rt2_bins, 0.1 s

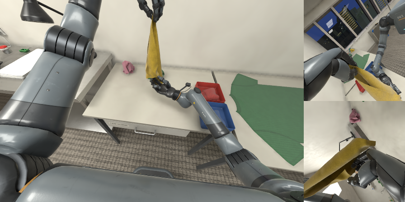R 574 29 1045, -2 60 80, 45 72 -53, 29, tips 17 24 124, 26 70 125, 6 70 124, -13 40 67. L 617 53 1302, -7 -34 -94, 35 87 -34, 0, tips 16 -47 120, 24 -56 125, 6 -56 124, -13 -51 121. Base. Head 6 52. Camera 125 8 1415, 61 6 -79, 10 -99 0

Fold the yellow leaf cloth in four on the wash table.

0 128 128 131 128 128 128 178 128 128 128 128 128 128 128 128 128 128 128 128 128 128 128 128 128 128 255 128 128 128 128 128 128 128 128 128 128 128 128 128 128 128 128 128
